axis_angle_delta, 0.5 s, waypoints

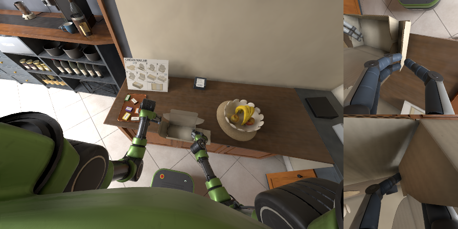R 497 -112 26, 70 31 -65, -25 95 19, 0, tips 0 -5 144, 12 8 146, -12 9 147. L 484 188 129, 8 -42 -90, 1 91 -42, 5, tips 0 16 144, 12 -6 145, -12 -6 144. Base. Camera 99 12 924, 50 9 -86, 18 -98 0

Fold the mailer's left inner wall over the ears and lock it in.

right position: 0.0 0.0 0.0; rotation: 0.06 -1.00 -0.01 0.2; thumb: 0.0 2.6 -1.6; index: 0.0 -2.5 -1.4; middle: 0.0 -2.6 -1.5
left position: -0.3 2.2 -2.9; rotation: -0.98 0.16 -0.10 24.6; gripper: 1.1; thumb: 0.0 -0.1 0.1; index: 0.0 -0.8 0.2; middle: 0.0 -0.8 0.2
